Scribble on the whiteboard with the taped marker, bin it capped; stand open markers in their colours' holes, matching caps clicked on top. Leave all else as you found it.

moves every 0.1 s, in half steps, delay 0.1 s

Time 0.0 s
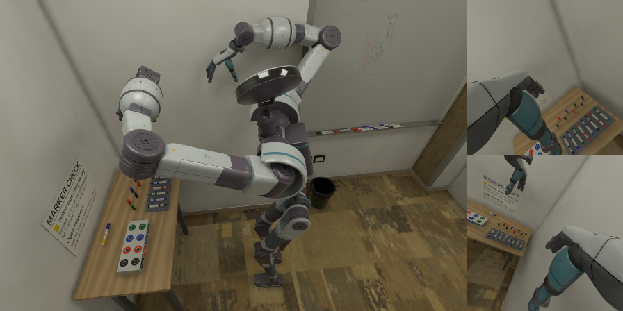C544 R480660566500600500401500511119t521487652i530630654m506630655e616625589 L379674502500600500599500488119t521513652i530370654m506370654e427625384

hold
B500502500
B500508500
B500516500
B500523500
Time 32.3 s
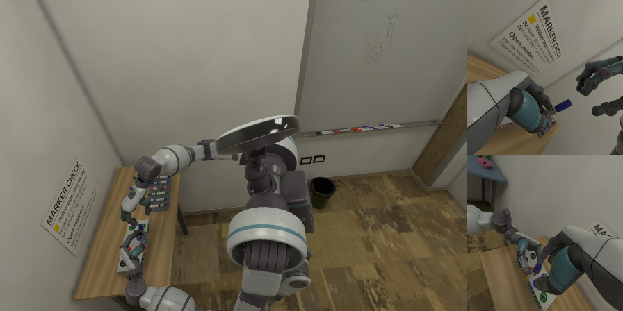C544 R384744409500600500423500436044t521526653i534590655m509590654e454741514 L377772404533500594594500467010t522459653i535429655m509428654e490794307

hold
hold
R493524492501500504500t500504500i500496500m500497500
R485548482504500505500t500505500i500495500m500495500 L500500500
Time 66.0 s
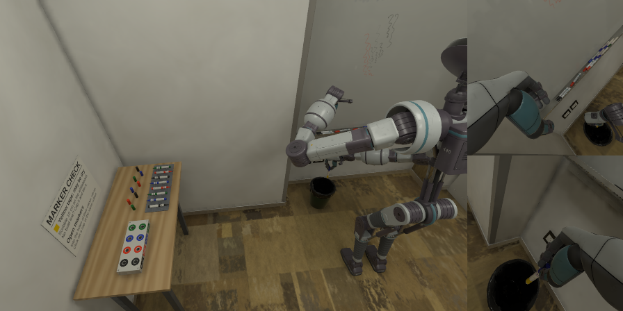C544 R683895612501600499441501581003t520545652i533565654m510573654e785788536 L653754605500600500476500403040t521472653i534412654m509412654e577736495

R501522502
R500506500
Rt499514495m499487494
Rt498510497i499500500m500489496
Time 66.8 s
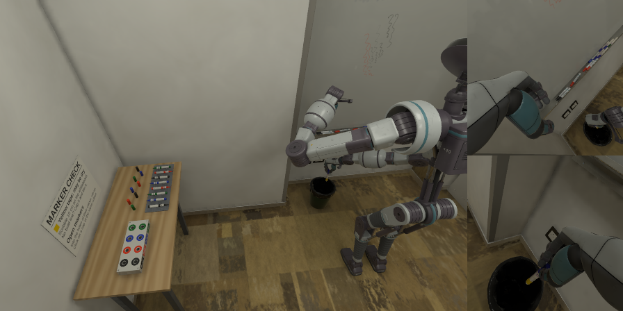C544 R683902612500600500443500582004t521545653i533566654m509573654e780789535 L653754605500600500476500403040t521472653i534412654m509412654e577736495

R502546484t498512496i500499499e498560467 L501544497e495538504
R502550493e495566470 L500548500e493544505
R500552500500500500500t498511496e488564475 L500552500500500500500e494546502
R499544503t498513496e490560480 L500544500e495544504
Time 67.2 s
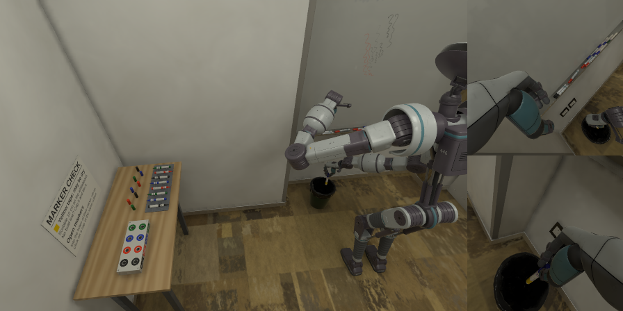C544 R683911608500600498443501582004t521545653i533565654m508572654e778800529 L653764604500600498476499403040t521472653i534412654m509412654e577744495

R497536503t499514495i500498500m499488494e496556484 L500538500e494542507
R500534504t498511496i500499500m500489495e499554486 L500536500e494540507
R501538504e496554484 L500538500e495540504
R500538504e496552484 L500536500e495542504
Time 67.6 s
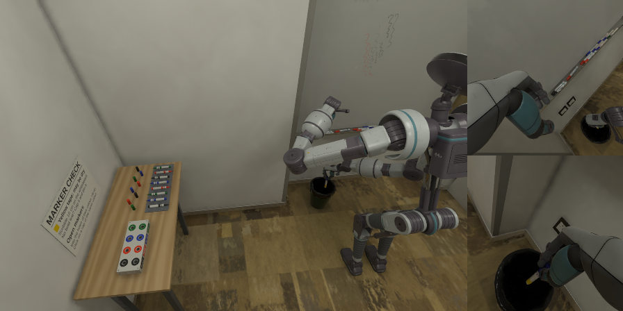C544 R683920609500600498443502582003t521545652i534565654m508572654e777812525 L653773604500600498476498403040t521472653i534412654m509412654e576753496

R500536504e495552487 L498536501e495540504
R499538503502500499500e494550485 L501540502e497540503
R500538504e490548487 L501538502e497540503
R500538504e490546487 L500536500502500499500e496540501
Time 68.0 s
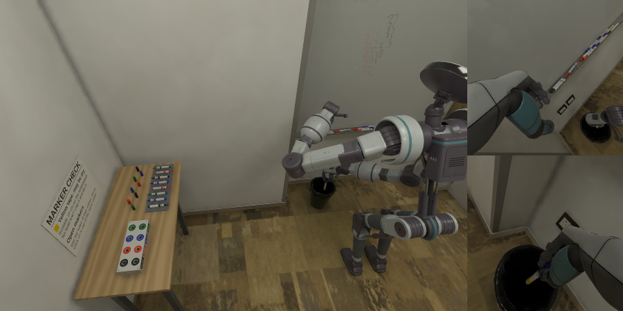C544 R683929610500600498443502582004t521544652i534565654m509572654e776823522 L653782605500600498476498403040t521472653i534412654m509412654e575762497

R498536505503500501500e491546488 L500536500e496538501
R498534505e490544487 L500536500e497536503
R500528506e490544485 L501530502e496534506
R500518506502500499500e489538483 L501518502e496526506
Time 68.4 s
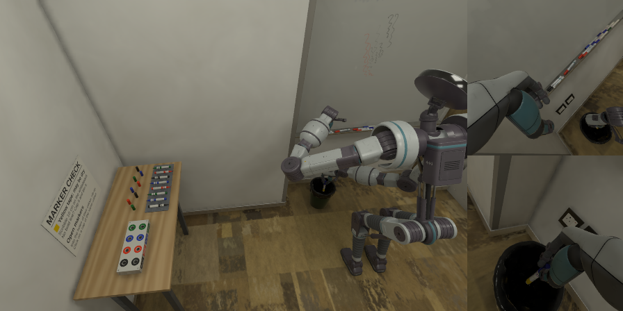C544 R683937611499600499443500582004t521544652i534565654m509572654e774833520 L653789605500600499476499403040t521472653i534412654m509412654e574770498

R500506504e488520485
hold
hold
hold
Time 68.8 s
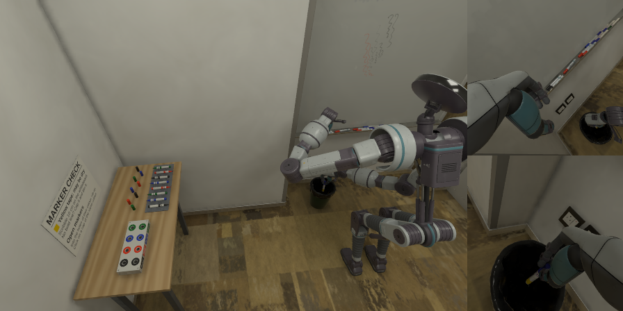C544 R683938612500600500443500582004t521544652i534565654m509572654e772838517 L653791605500600499476500403040t521472653i534412654m509412654e573774499

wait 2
Rt499509497m499492496
Rt500503499m500497499
Rt500499500i500501500m500501500
hold
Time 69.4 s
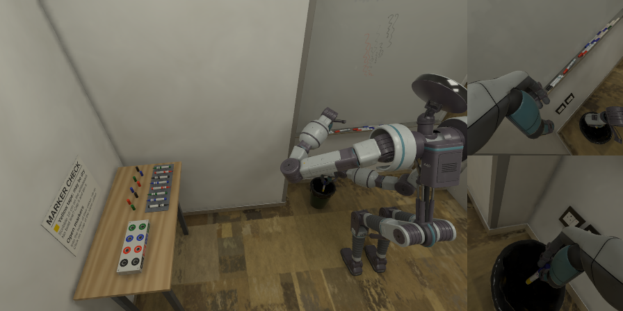C544 R683939612500600500443500582004t521544652i534565654m509573654e772838517 L653792605500600499476499403040t521472653i534412654m509412654e573774499

Rt500499500i500502500m500501500
Rt500499500i500502500
Rt500497500i500504500m500502499
Rt500492500i501511500m500507499
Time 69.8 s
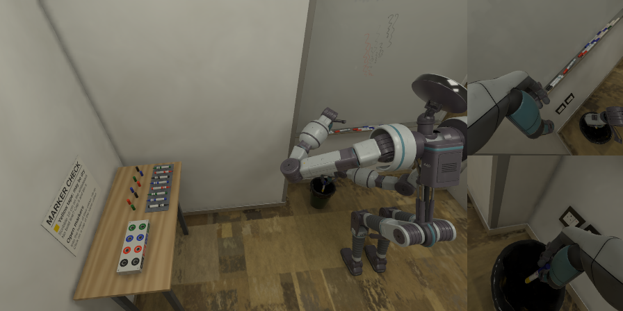C544 R683939612500600500443500582008t521542653i534567654m509575654e772838517 L653792605500600499476499403040t521472653i534412654m509412654e573774499

Rt500489500i500517500m500511500
Rt500492501i500513501m500508501
Rt501497501m500503501
hold
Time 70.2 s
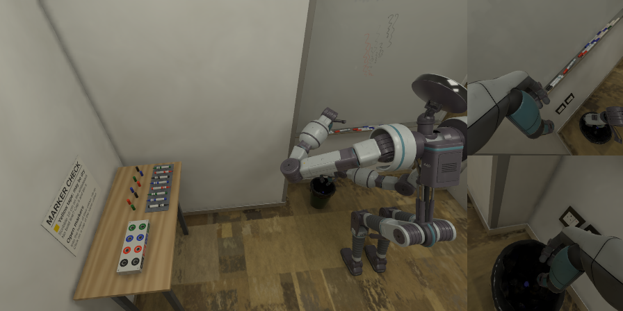C544 R683939612500600500443500582030t521532653i534582654m509584654e772838517 L653792605500600499476499403040t521472653i534412654m509412654e573774499

Rm500499500
R500500500e504500505
R500494500e513500510
R501476502e525500509
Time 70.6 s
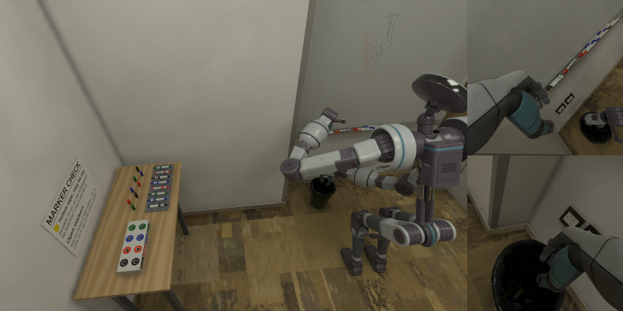C544 R683939612500600500443500582031t521532654i534583655m509584655e772838517 L653792605500600499476499403040t521472653i534412654m509412654e573774499

R501452502e530502501
R500422500e533504491
R497402499e532504488 L500500500503500501500
R498394501e525504488
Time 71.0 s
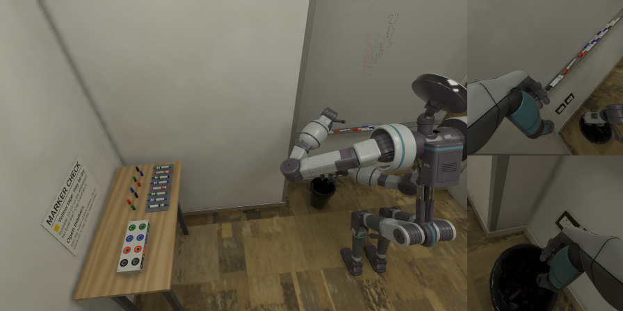C544 R683929612500600500443500582030t522533654i534583655m509584654e779838517 L653792605500600499476499403040t521472653i534412654m509412654e573774499

R500392500498502501500e520502492 L500500500500500500500
R504390500500504500500e534498510
R511392502499504498500e545494527
R523394504e555490541
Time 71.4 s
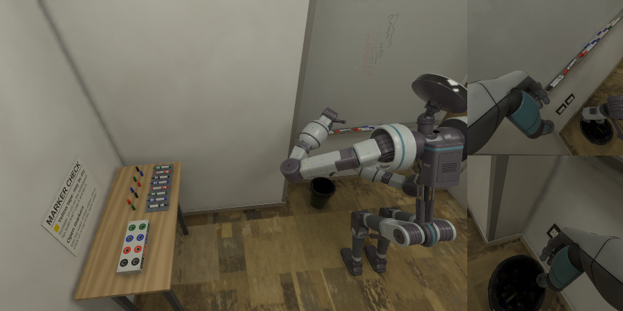C544 R683905612499600501444499583030t522533654i534583655m509584654e785839516 L653791605500600500476500403040t521472653i534412654m509412654e573773498

R532396505497502499500e562488544
R546402503497504499500e563486535
R555408504e566484530
R564412505498504501500e564484522
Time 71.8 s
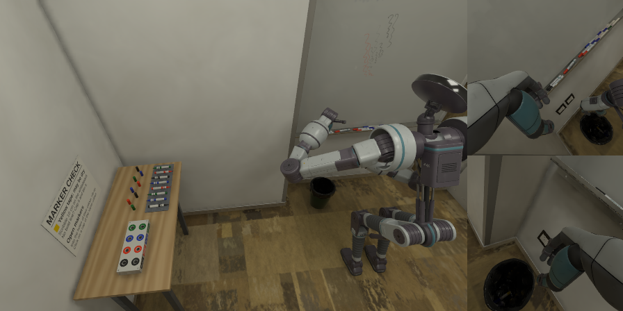C544 R690883612500600500446499584030t522533654i534583655m509584654e798837523 L653792605500600500476500403040t521472653i534412654m509412654e573774498

R571416505
R573418506499502498500
R573418506499504498500
R573418506 L511500500
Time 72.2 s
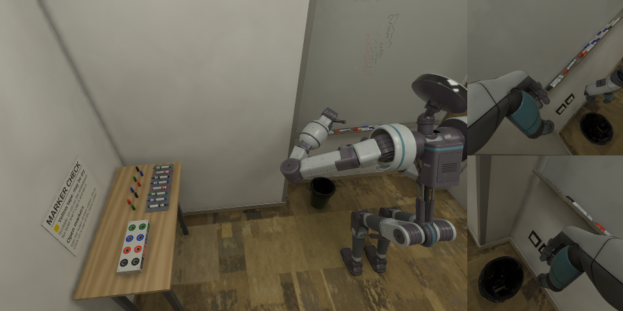C544 R705864613499600501447499585030t522533654i534583655m509584654e812833526 L653792605500600500476500403040t521472653i534412654m509412654e573774498

R573418506497504499500 L526500501
R575418505 L542502503
R575418505497504499500e554474522 L551502504
R573418506 L543500505501500502500
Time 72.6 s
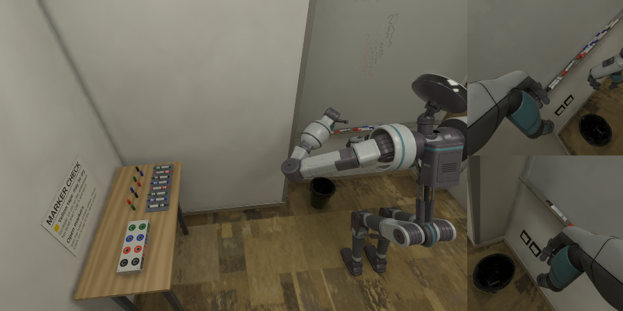C544 R720846614500600501450499586030t522533654i534583655m509584654e822830528 L658792605500600500476500403040t521472653i534412654m509412654e576777502

R574418508499504498500 L529500502
R573416506 L513500499
R573416506500504500500e561460530 L504500500
R573418506e564454533
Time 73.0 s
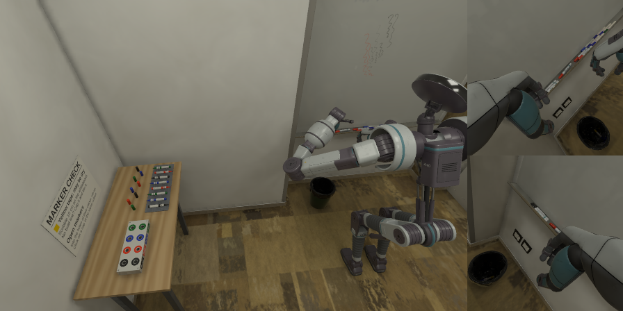C544 R736828614500600501452499588030t522533654i534583655m509584654e834824532 L665792606499600500476500403040t521472653i534412654m509412654e580781508

R576418507497504499500e556456528
R575416505 L500500500
R573416506
R573416506500504500500
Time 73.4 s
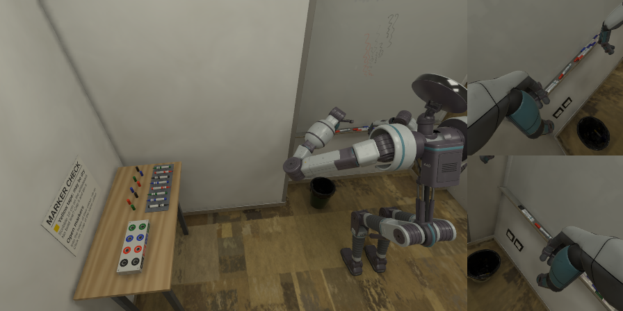C544 R752810615500600501454499589030t522533654i534583655m509584654e847814537 L665792606499600500476500403040t521472653i534412654m509412654e580782509

R571420506
R556438506497504499500
R538458504
R518480502
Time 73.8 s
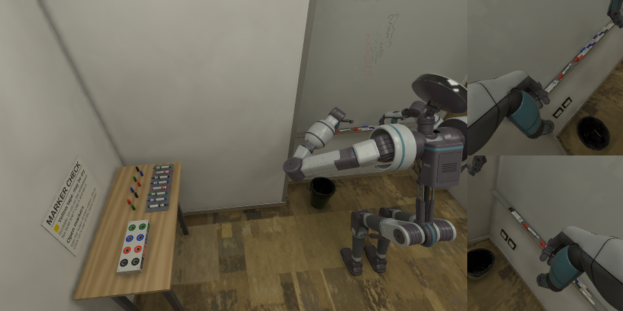C544 R767794616500600501456499590030t522533654i534583655m509584654e855806540 L665792606499600500476500403040t521472653i534412654m509412654e580782509

R505492502
R501498502500500500500
hold
hold
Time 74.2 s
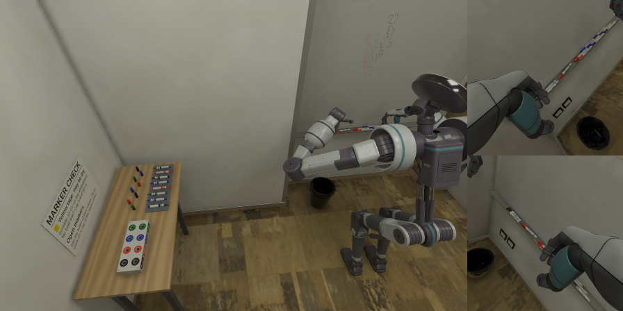C544 R769792616500600500456500590030t522533654i534583655m509584654e857805541 L665792606499600500476500403040t521472653i534412654m509412654e580782509

R500494500 L500494500
R500482500e507478502 L500482500e499484498
R500470500e511460500 L498470501502500499500e500470496
R501460502502500499500e511450500 L498458501e501462497
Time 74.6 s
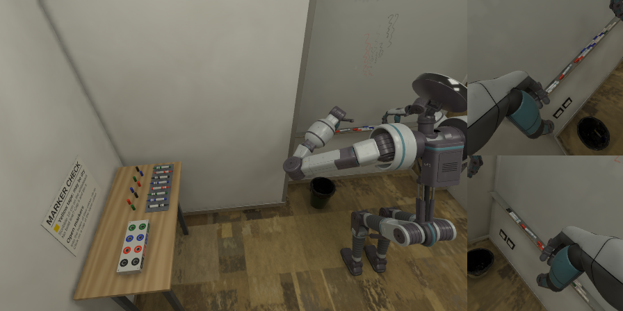C544 R769789617500600500456500590030t522533654i534583655m509584654e857803542 L665789606500600501476501403040t521472653i534412654m509412654e580780509

R500452500e508448503 L500452500e501460504
R500444500e507444506 L501446502e502456506
R500450500e507446502 L500452500e503454501
R501454502e506448498 L500454500500500500500e501454497
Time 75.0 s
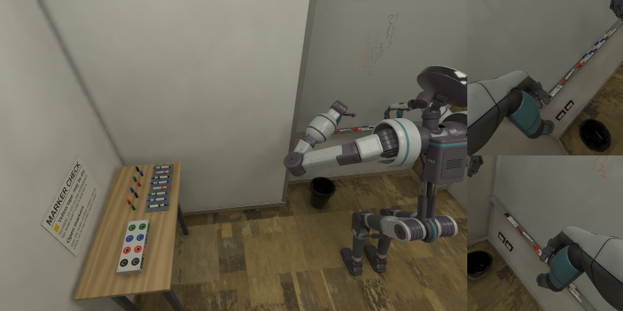C544 R769778617500600501456499590030t522533654i534583655m509584654e859791543 L665778606500600501476501403040t521472653i534412654m509412654e580771509

R500454500501500502500e505448496 L500454500e501454497
R500454500e505448496 L500452500e501454497
R500458500e504450494 L500458500e502456495
R500456500e504448494 L500458500503500501500e502454493
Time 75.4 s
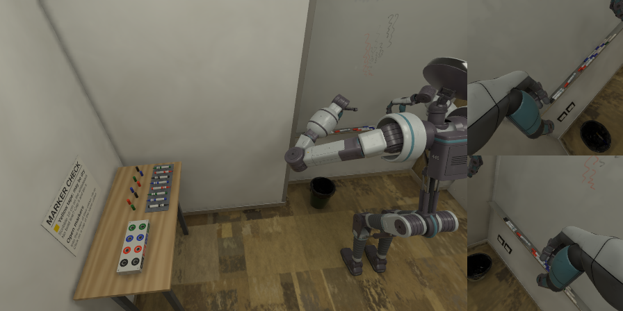C544 R769768617500600501456499590030t522533654i534583655m509584654e860780543 L664768606500600502476502403040t521472653i534412654m509412654e580761509

R500458500502500499500e503448492 L500458500e503454490
R500458500e503448490 L500456500e503452492
R500456500e505446490 L500456500e503452492
R500456500e505444490 L500456500e505452490
